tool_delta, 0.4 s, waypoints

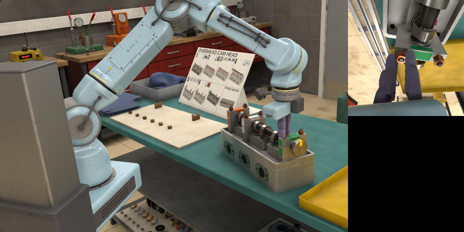R 263 366 894, 0 100 0, 73 0 69, 12. Base. Camera 535, -3 32 95, 100 9 0

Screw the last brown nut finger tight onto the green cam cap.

R498499499500500551488 B500500500
